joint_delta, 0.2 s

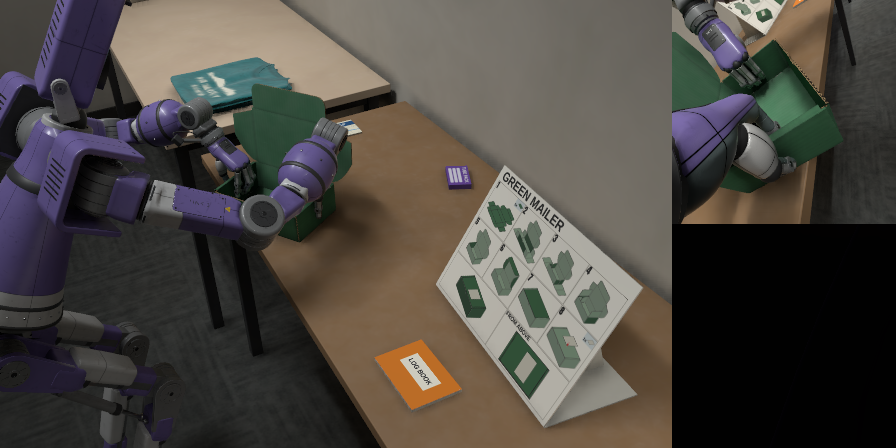R joints 91 33 -44 73 77 -104 -80, 558 -209 816, 8 -26 -96, -34 90 -27, 4, tips 15 39 124, 21 58 125, 4 58 124, -14 56 121. L joints 78 34 -50 112 65 -74 -10, 474 21 815, 0 0 -100, -35 94 -1, 5, tips 17 -38 124, 22 -57 127, 4 -59 125, -13 -59 122. Torso joints 332. Base. Camera -275 -1450 1818, 48 67 -57, 78 -62 -7

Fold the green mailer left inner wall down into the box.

R499500497498495501499496t503537480i499481492m500493498r501495498 L502499499500500498501499t500501500i499499500m499499500r500499500 B500500500
